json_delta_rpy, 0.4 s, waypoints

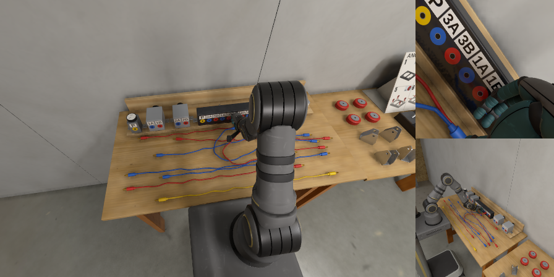R 525 -61 895, 28 -9 -96, 96 7 27, 20, tips 13 23 105, 20 56 105, 5 55 105. Base. Head -9 55. Camera 11 148 1554, 57 -9 -82, -15 -99 0

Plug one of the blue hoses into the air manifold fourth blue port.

{"arm": {"position": {"x": 8.8, "y": -2.2, "z": -30.4}, "rotation": {"roll": 0.0, "pitch": 0.5, "yaw": -0.9}, "grip": 0.24, "thumb": {"thumb_x": 0.2, "thumb_y": -0.1, "thumb_z": -0.5}, "index": {"index_x": 0.0, "index_y": 0.2, "index_z": 0.0}, "middle": {"middle_x": 0.0, "middle_y": 0.2, "middle_z": 0.0}}, "base": {"forward": 0.2, "left": 0.0, "turn_left": 0.0}, "head": {"pan": 0.1, "tilt": 0.0}}
